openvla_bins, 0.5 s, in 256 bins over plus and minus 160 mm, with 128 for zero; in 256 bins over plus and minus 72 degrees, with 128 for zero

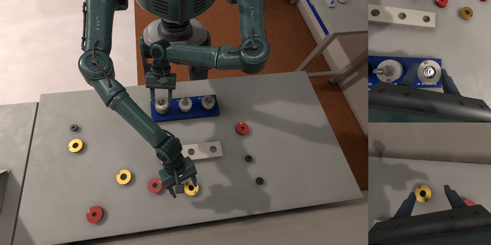R 0 233 681, 21 75 62, -89 41 -19, 71. L -92 -81 785, -6 80 60, -100 -6 -2, 54. Base. Camera 787, 3 -39 -92

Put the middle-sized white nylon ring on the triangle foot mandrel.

128 128 128 128 128 128 165 127 131 136 128 128 128 102 128 128 128
